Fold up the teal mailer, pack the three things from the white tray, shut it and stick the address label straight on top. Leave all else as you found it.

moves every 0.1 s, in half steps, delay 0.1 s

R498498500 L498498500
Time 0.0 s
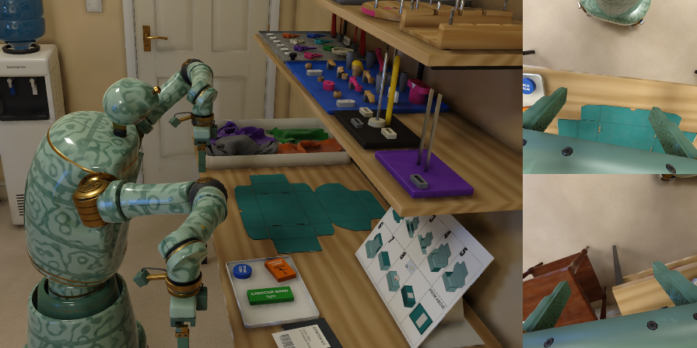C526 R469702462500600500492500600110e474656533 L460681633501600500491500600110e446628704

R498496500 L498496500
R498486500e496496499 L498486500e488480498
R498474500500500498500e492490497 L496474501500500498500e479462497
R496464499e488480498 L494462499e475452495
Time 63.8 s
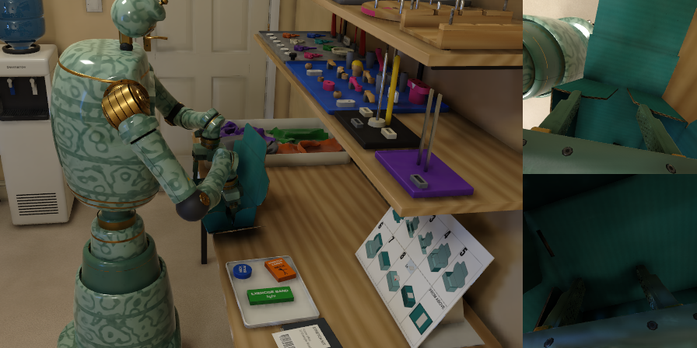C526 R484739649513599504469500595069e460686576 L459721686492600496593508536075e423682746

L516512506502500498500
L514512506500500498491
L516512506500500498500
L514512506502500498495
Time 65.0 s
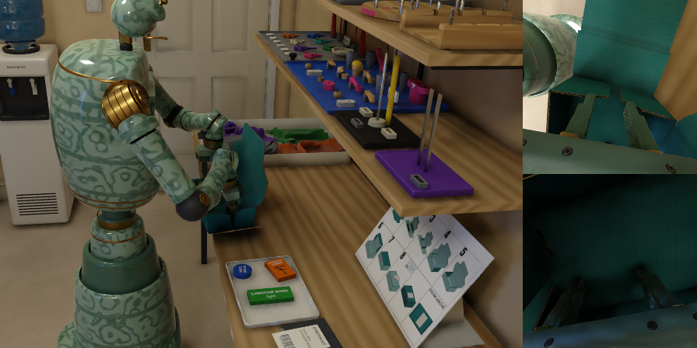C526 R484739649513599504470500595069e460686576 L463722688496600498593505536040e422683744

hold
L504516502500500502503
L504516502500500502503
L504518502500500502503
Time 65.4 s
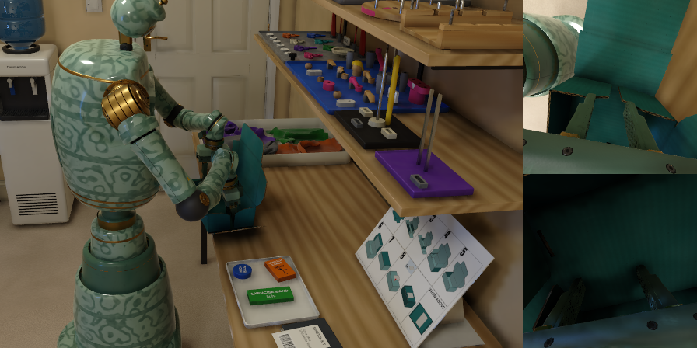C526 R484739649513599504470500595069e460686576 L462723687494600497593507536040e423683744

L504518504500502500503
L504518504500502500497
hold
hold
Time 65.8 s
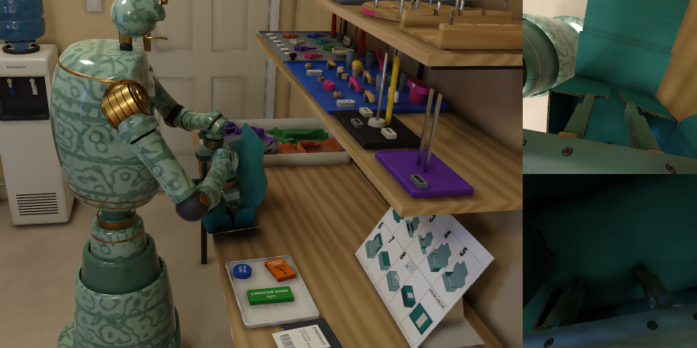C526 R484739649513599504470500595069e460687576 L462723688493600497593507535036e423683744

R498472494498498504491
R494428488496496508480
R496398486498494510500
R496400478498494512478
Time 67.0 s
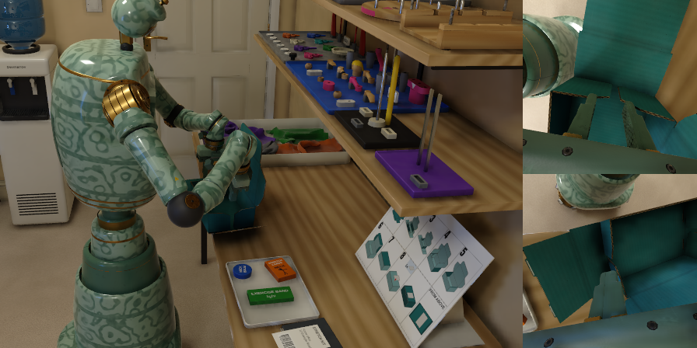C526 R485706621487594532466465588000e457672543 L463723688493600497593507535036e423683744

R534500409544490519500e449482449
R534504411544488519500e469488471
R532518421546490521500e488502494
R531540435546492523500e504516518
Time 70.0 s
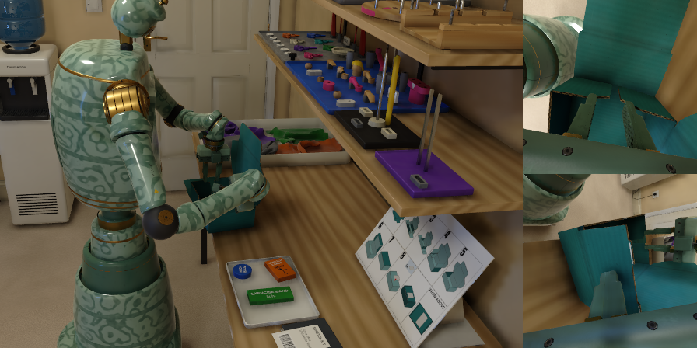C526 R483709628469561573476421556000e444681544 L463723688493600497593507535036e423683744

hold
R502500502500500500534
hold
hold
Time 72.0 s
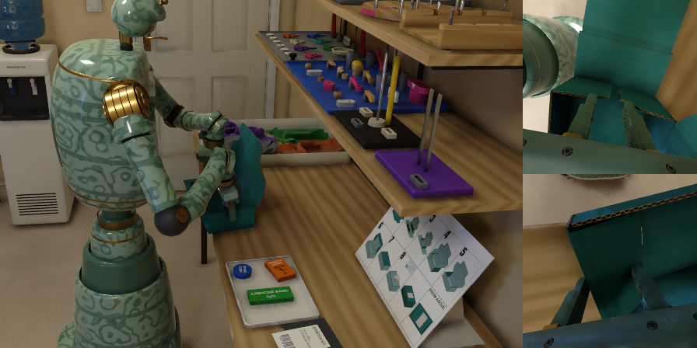C526 R483728637519596521464487592057e446689560 L463723687493600497593507535036e423683744

R506528490493506466500
R508526488495504466479
R510522484499504470500
R508516484504502478490
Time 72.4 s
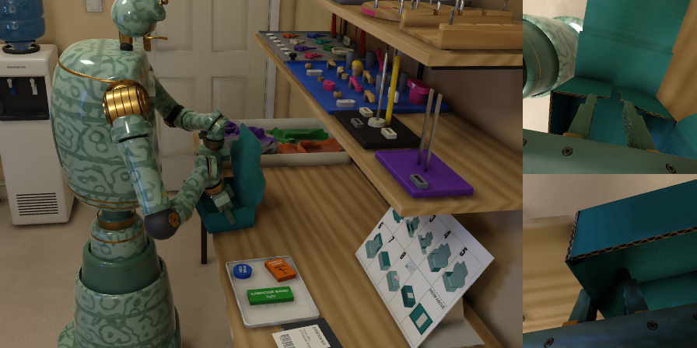C526 R484733635542589517466498594028e440691557 L463723687493600497593507535036e423683744

R508508484502500486472
hold
hold
L502514502
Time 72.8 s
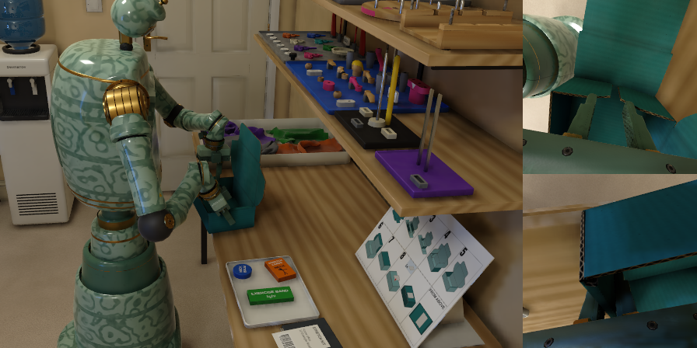C526 R484733633548586519466499594009e438689554 L463723688494600497593507535037e423683744

hold
hold
L494490514496484496496
L485472528490466490483
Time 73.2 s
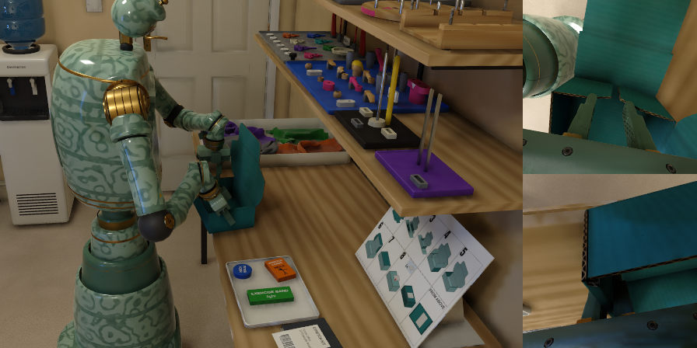C526 R484733633548586518466500594009e438690554 L462722689495600497592506539032e422683746

L475476537484444480500
L469492543482428476489e379506544
L469504545479422474500e361504535
L471506545477420472494e359492531
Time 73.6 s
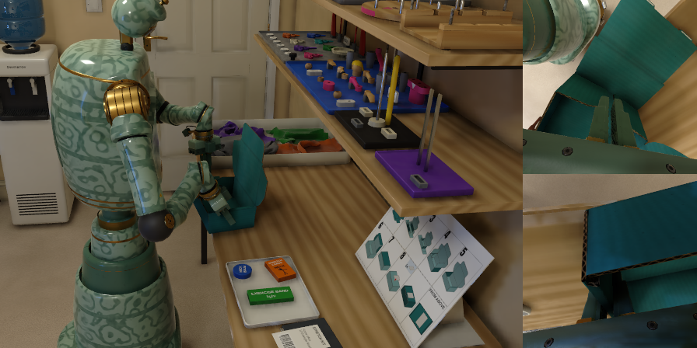C526 R484733633548586518466500594009e438690554 L457719696511598487570502571006e407683753

L471510539476420476500e366482523
L469514533474420483500e374474512
L466518525470420489500
L464522519464420493500
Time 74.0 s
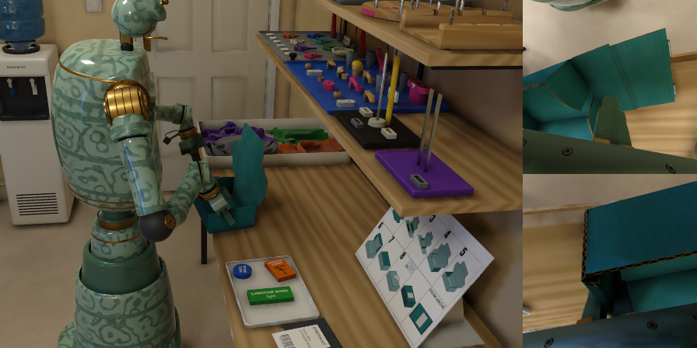C526 R484733633548586518466500594009e438690554 L450722704537591483513513598000e374678758

L462526515462422493500
L462526515462422493500
L462528515462422495500
L462528515462422495500
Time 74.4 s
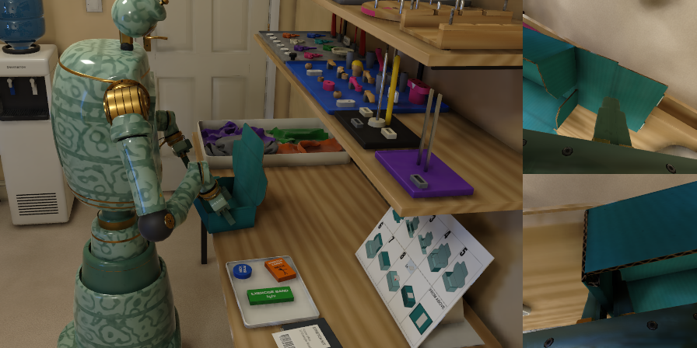C526 R484733633548586518466500594009e438690554 L442727707551584483461540583000e351673750

L462528515462420495500
L462526515462420495500
L464528513462420495500
L468532511464424495500
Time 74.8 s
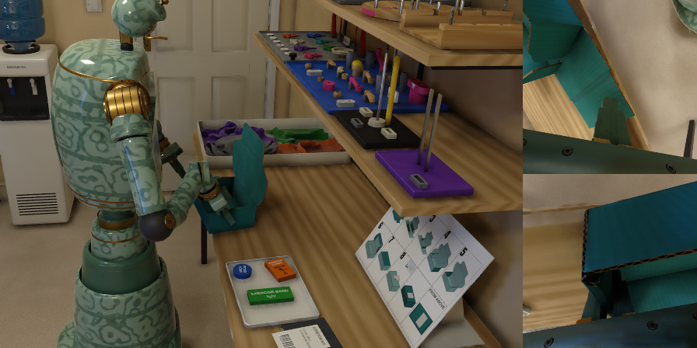C526 R485733633548586518466500594009e438690554 L435732710560579491430558542000e336670734

L482548510470438497500
L504562510480456496500
L538566509490478498500
L560550507
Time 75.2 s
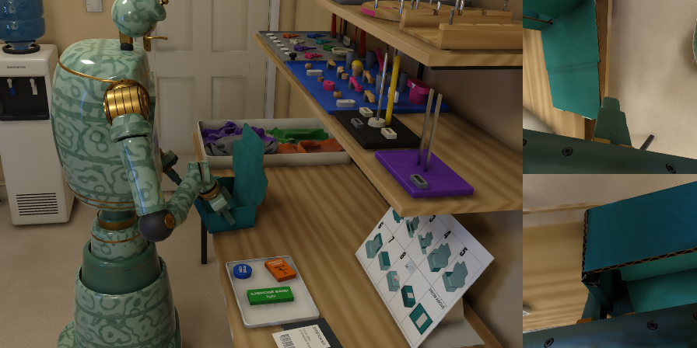C526 R485733633548586518466500594009e438690554 L435744713564576501424564500000e333674710

L546500505
L518446502
L504420494
L506420488500504500500e488488504
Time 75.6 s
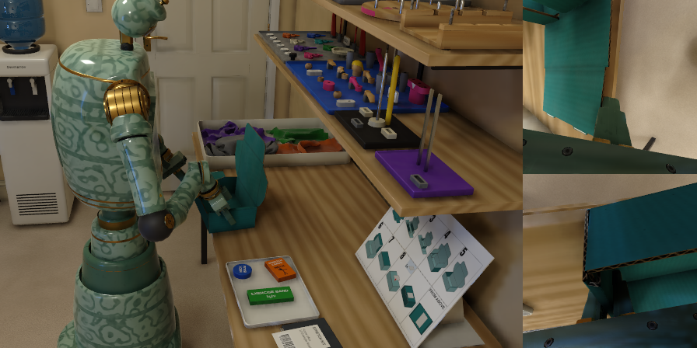C526 R485733633548586517468500595009e438690555 L440740713564577501423564500000e336678710

L510426482500520500500
L514434478498538500500
L513444474498554498500
L513448470498562498500
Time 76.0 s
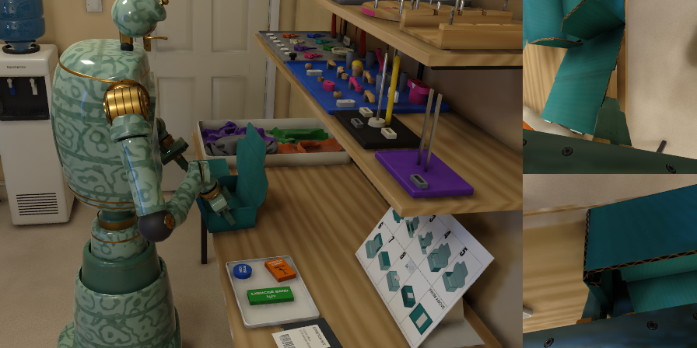C526 R485733633548586518468498595009e438690554 L442724709563577487425564517000e337675726

L515452464496564494500
L517454460494564492500
L523460460492562492500
L531464459490562492500
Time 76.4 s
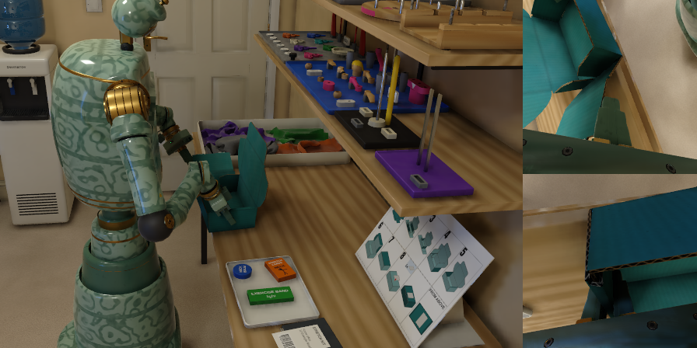C526 R485733633548586518468498595009e438690554 L445717703555574462440567543000e346671748

L539470459488564492500
L545474461488562494500e621492564
L555476463488560494500e621516530
L559480465488556496500e614532502
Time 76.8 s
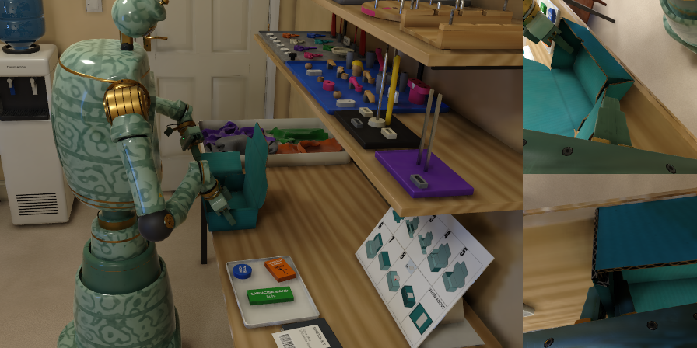C526 R485733633549586515470500595012e438690555 L455711694534568435469573561000e375669767

L542486475490538498500e578526495
hold
L502498494
hold
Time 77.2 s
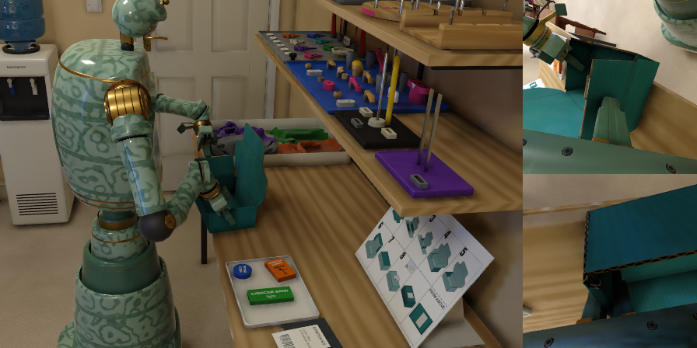C526 R485733633548586517467500594009e438690555 L460709691523565428480576562000e385672766

hold
L500500500500500500534
hold
hold
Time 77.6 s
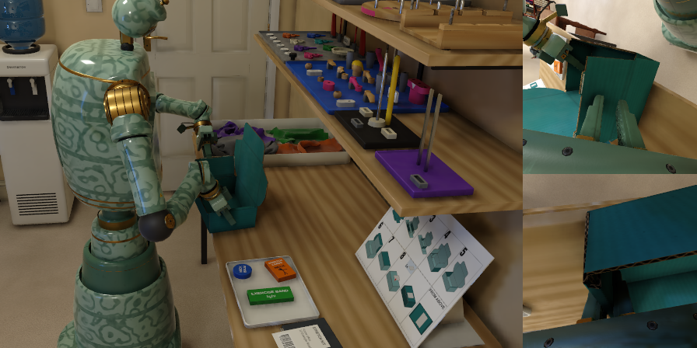C526 R485733633548586517467499594009e438690555 L460709691523565428480576562034e385672766

hold
L502500498498500498511
L516514498494496496500
L532528497492494498518
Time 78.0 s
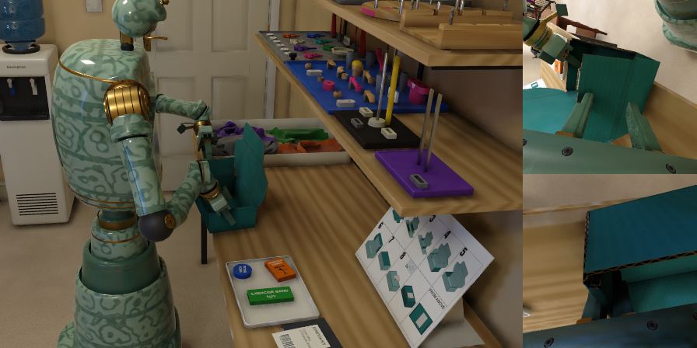C526 R485733633548586517467500594009e438690555 L461710691524564427481577561045e385672766

L532534481504496502500
L523532466522498508500
L513532464536498511500
L510530476546498513506
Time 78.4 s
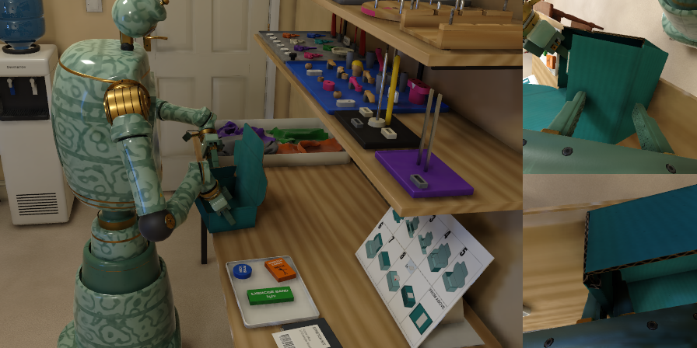C526 R485733633548586517466500594009e438690555 L466716686524570432477572566063e390678761

L506528486550500511500
L504526492550500509500
L502528496550498503500e555522459
L500528498550496497493
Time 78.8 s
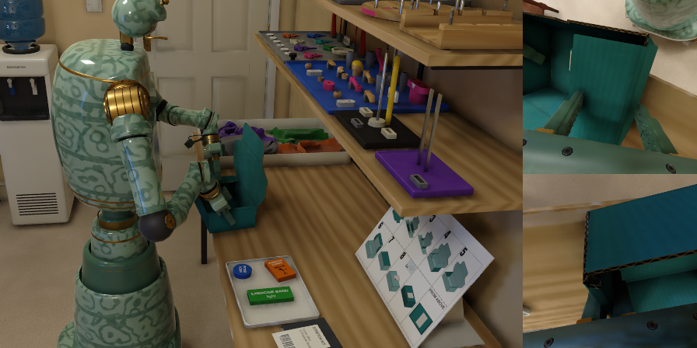C526 R485733633548586517466500594009e438690555 L468723684519592465472539588069e407683753

L500530500550494491500
L500530502548494487495
L498528506540494483500
L496530508532494479492
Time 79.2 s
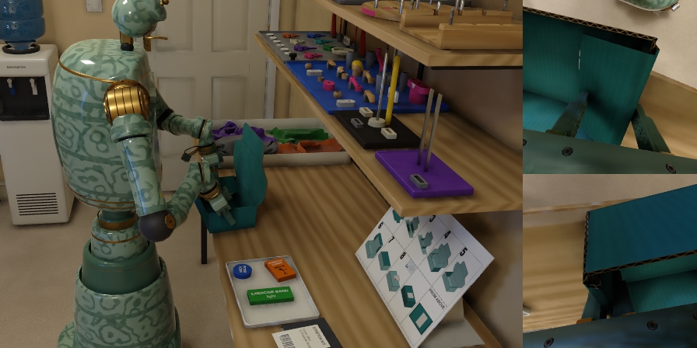C526 R485733633548586517466500594009e438690555 L468729684528596497470512595057e411688744

L496530510528494477500
L496526512524496476479
L492518518518498478500
L490512516512498484490
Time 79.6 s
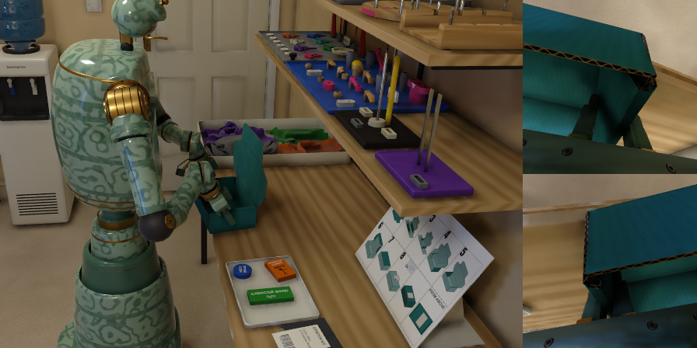C526 R485733633548586517466500594009e438690554 L467733687544589514468501595029e407690742

L494508514506500490472
L496506510
L498508504
hold
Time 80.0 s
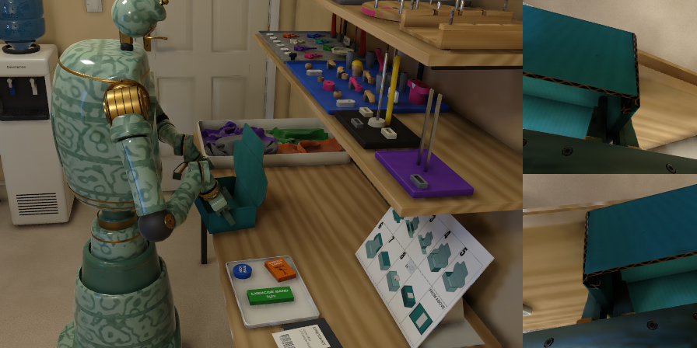C526 R485733633548586517467500594009e438690554 L466733689549586517467500594009e405690743

hold
R514510502500504502500 L526508503500506502500
R528510503500510502500 L554508507500512502500e542482513
R540510503500512502500 L570510511498516502500e552474519
R540510503502512502500 L570510511498514502500e546476515
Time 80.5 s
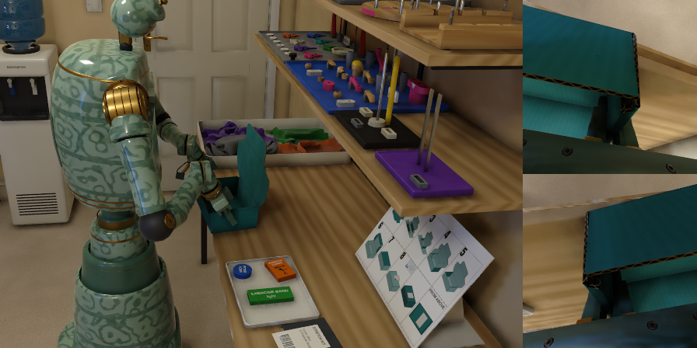C526 R488733633549586514472500596009e439691557 L473733690549586515472500596009e412687745

R538512503502512502500 L568510509498514502500e542478509
R534512503500512502500 L566510509498514502500e540480507
R522512504 L544510505e526486503
L520510504e510496500
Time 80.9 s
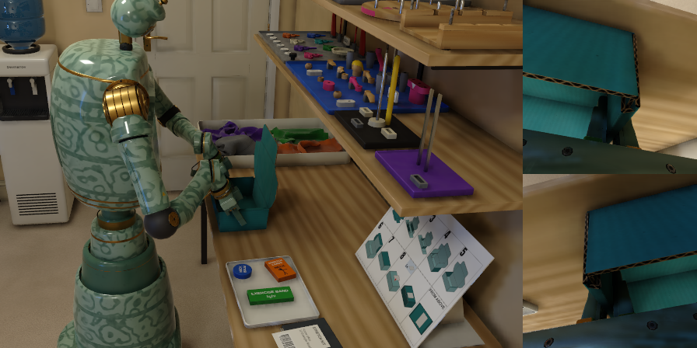C526 R494733633550586510480500598009e441692561 L484733691550586510481500598009e418684747

hold
hold
R502510500500498502509 L504510500500500502509
R502512500
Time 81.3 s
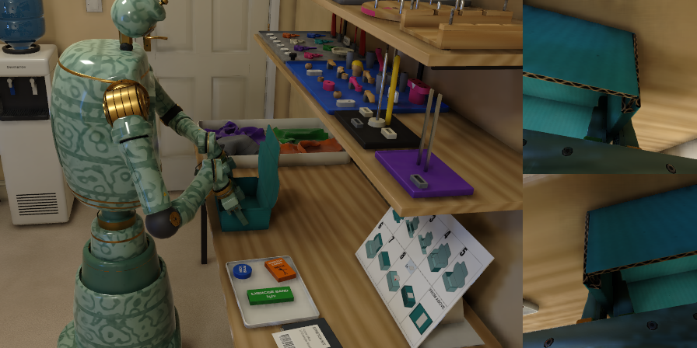C526 R496733634550586509482500598009e441692562 L486733692551586509482500598009e419683747

R502516500 L504516502
R502520500 L502520502
R502524500 L502522502
R502526500 L502524500
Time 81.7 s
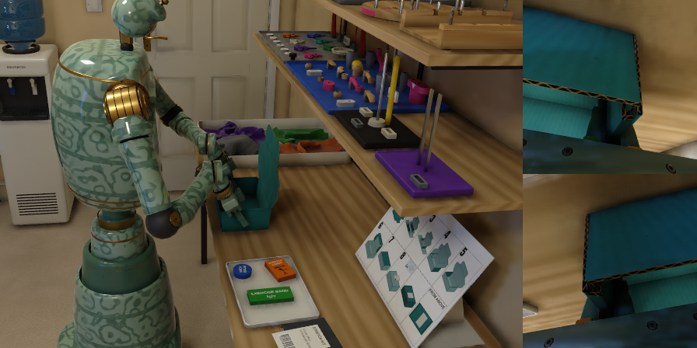C526 R496735634550586509482500598010e441692562 L487735692550586510482500598010e419684746

R500526500 L500524500
R500526500500498502509 L500524502
L500524502
R502520500
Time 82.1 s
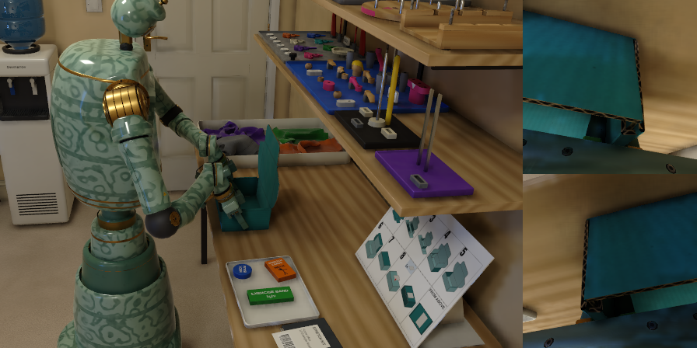C526 R496737634548587509482500598010e441692562 L486737692549587509482500598010e419684746

hold
L502520502500500498509
hold
hold
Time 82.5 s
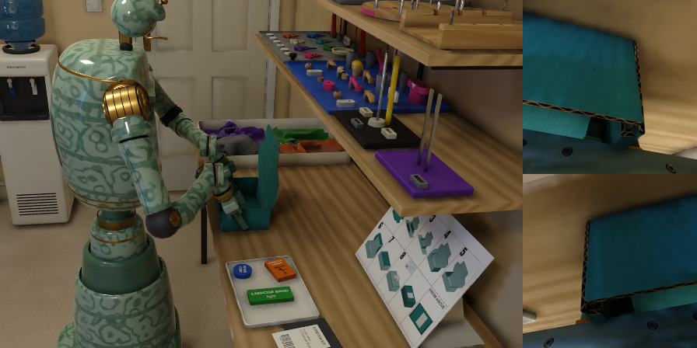C526 R495737634548587509482500598010e441692562 L486737692549587509482500598010e419684746

hold
hold
R502510500502498496516 L502508502500500496516
R502494500500498498500 L502492502500500498500
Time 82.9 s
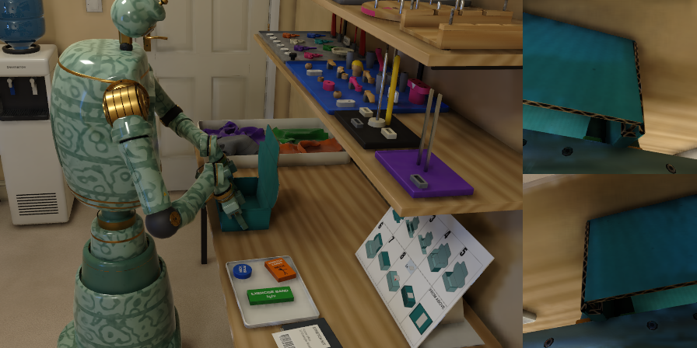C526 R495737634548587509482500598015e441692562 L486737692548587509482500598026e419684746

R502460500496500504500 L500458502502500504500
R502426502492502510500e517502530 L496424500504498512500e524488496
R494420500486504522500e531500549 L490420494505496526500e542488481
R490434496481504532500e541498563 L488438492507496538500
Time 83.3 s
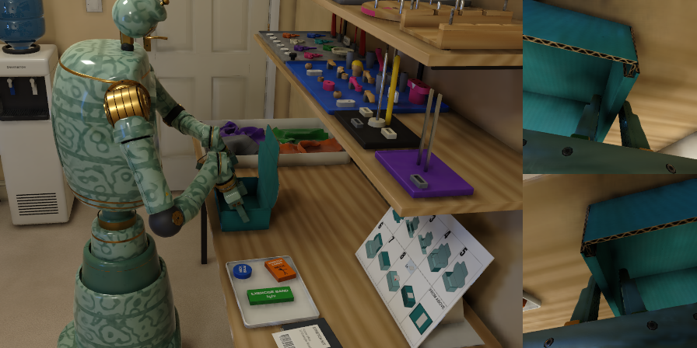C526 R495727634543590505482503598026e443693565 L486727692542590511481497598026e421683746

R490442496479504538487e547494569 L488446490507498542487
R498462500481502534500e555482557 L494462492507498540500
R506488506483502530486e569468533 L500486496505498536487
R510504506483502528500e580452512 L506502498505496534500e558460489
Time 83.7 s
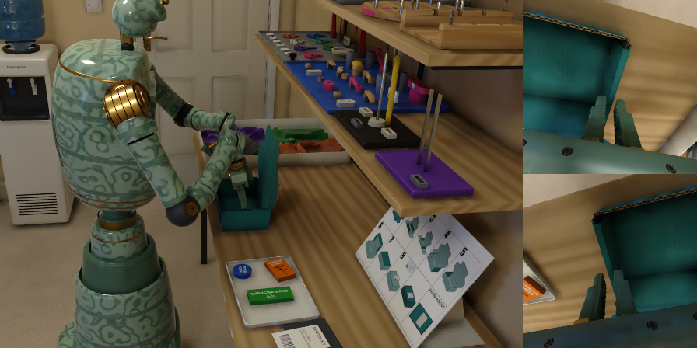C526 R494717633520598491483512598000e452691577 L484718690516597516481487597000e433680739

R510508504485504526500e580444504 L510506500505496532500e558452493
R506508500488504520500e552458503 L508506500504498522500e540464493
R500512498e516486504 L500510498
R498514500e496504502 L496514500
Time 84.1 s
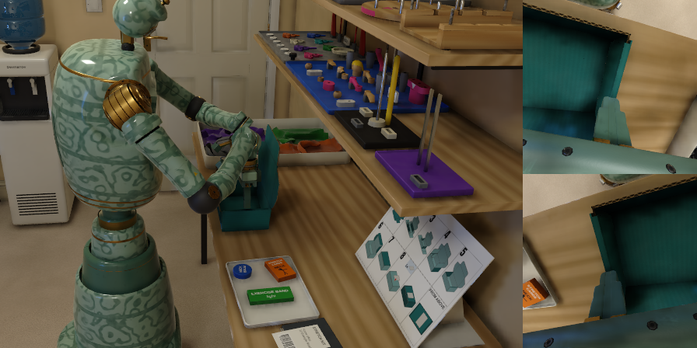C526 R496719634504598481483519597000e466682579 L486719690497598520482480596000e443672737

R498516502e492508500 L496516500
R500518502e492506500 L500518500
R500524500e490510500 L502520500
R500524500 L502522502
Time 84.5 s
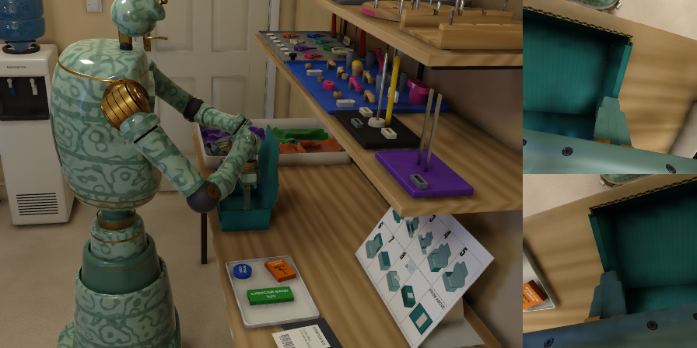C526 R496721634504598481483519597000e467681579 L485721690498598520482480596000e442673736

R500524500
hold
hold
L500520502498498500500
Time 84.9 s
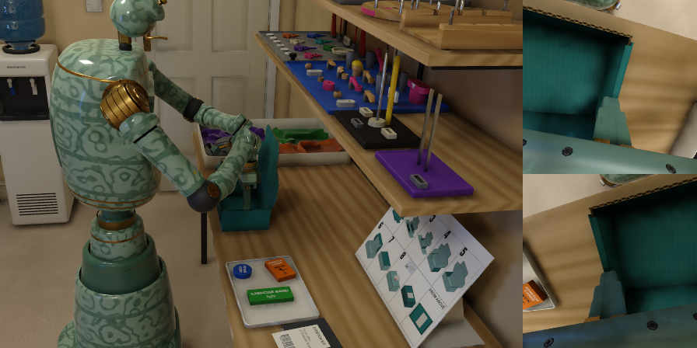C526 R496721634504598481483519597000e467681579 L485721690497598520482480596000e443674735

hold
hold
hold
R500504500e504494492 L502502502
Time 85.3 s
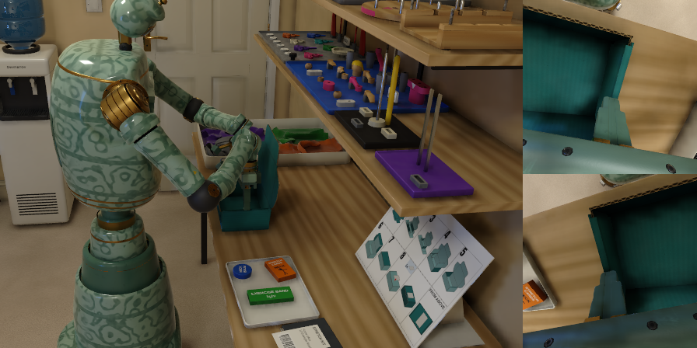C526 R496721634504598481483519597000e467681579 L485721690497598520482480596000e443674736

R502484496502500500514e528470477 L500480504496500500517
R507460472e539446447 L498454518478502496500
R509446442506498498526e538430417 L491436536456504493530
R512462416508498500500e514440400 L485442554442506493500
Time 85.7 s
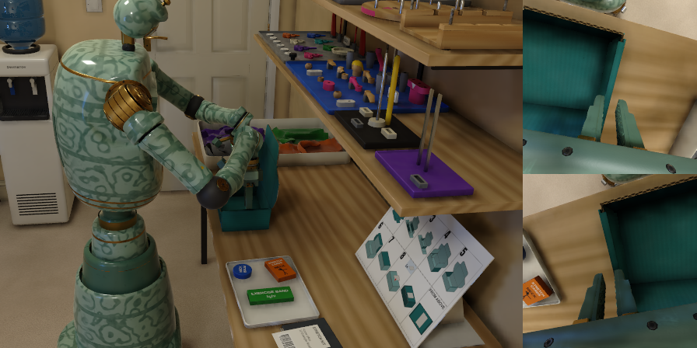C526 R497716630504598482483519597026e473675574 L485715693498600509483491598031e442672740

R518488404508500500514e480468398 L485458568434506491507
R524502396508500500500e456488405 L485462576432506491500
R522506392506500500513e448492411 L486460580432506489500
R520504392506498498500e446488417 L486456578438506489500
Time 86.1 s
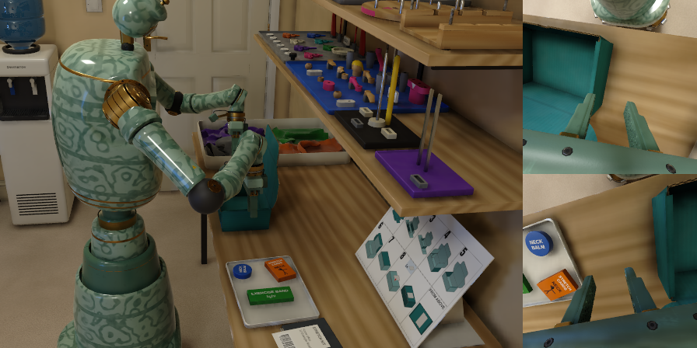C526 R502713607505599488482512598053e468666549 L482704709504590457489543590040e416675759

R522504396506498498513e449484425 L489460572448506491500
R522506400506500498500 L493474546468504495500
R522508398504500498506 L498490518486500498500
R520506398504500498500
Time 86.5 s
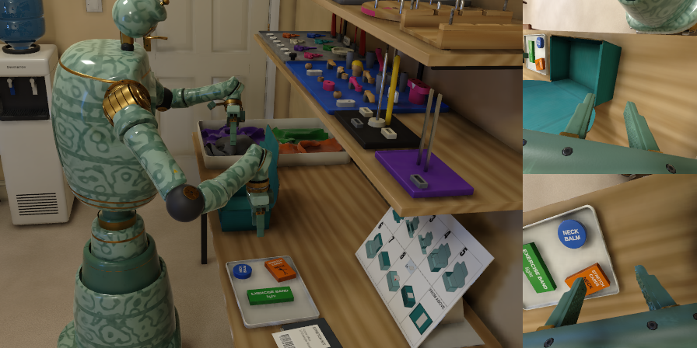C526 R506714586507600493482508598072e457662534 L480699719507577436493564576040e407673764

R520504398506500498500
R520506398506498498500 L498500500
R520506400506498498500
R522506400506500498500
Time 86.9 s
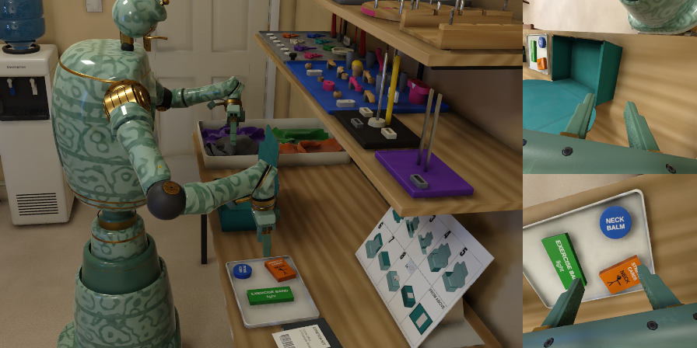C526 R510715567508600497481505598072e450656526 L480699719507577436493564576040e407673764

R522510402506500498500e474476477
R518522418506500498500
R513532438
R507524464502498500500
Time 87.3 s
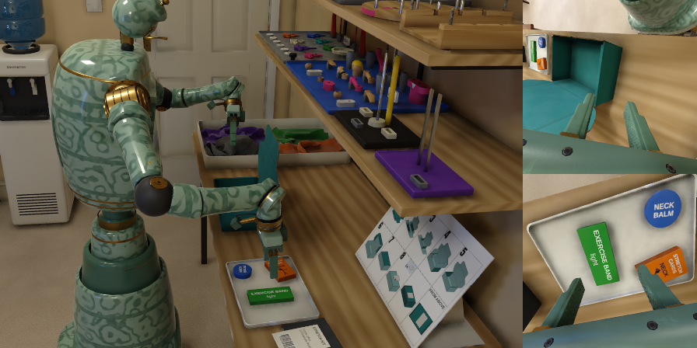C526 R514719548508600501481500598072e445650520 L480699719507577436493564576040e407673764

R502510488
hold
R498500502
hold
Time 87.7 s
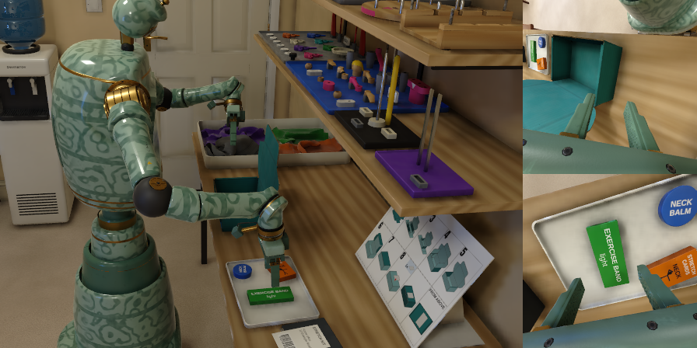C526 R515721545508600502480500598072e444651520 L480699719507577436493564576040e407673764

hold
R498500500
R496498500
hold
hold
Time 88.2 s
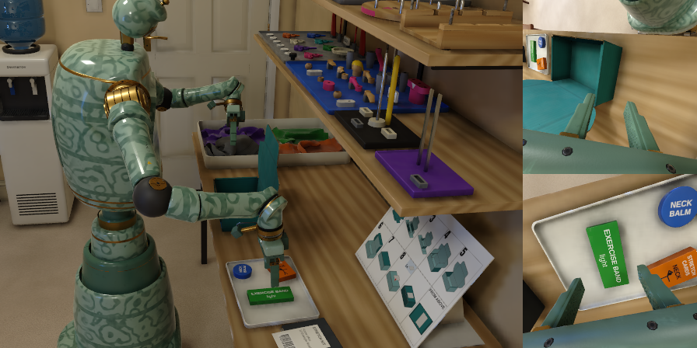C526 R515721546508600502480500598072e444650520 L480699719507577436493564576040e407673764

hold
R500522500
R498546500
R498558500
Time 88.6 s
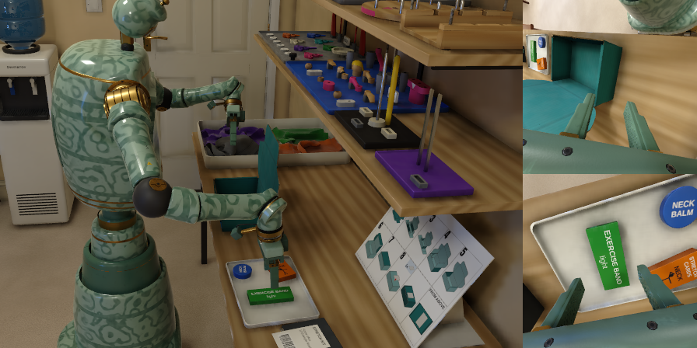C526 R515726546508600502480500598072e444653521 L480699719507577436493564576040e407673764

R498554498
R498542500
R498532500
R498528500
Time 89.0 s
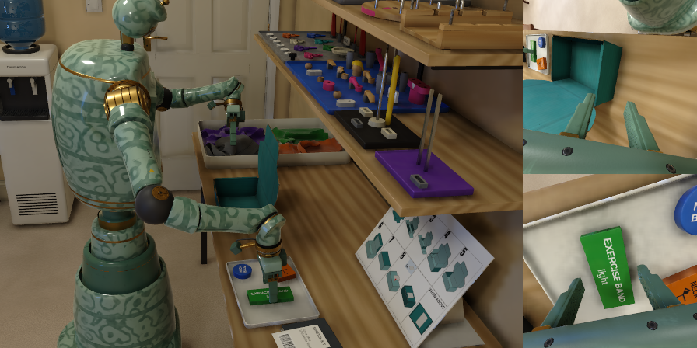C526 R515734545508600502480499598072e444658524 L480699719507577436493564576040e407673764

R498526498
hold
R500504498
hold
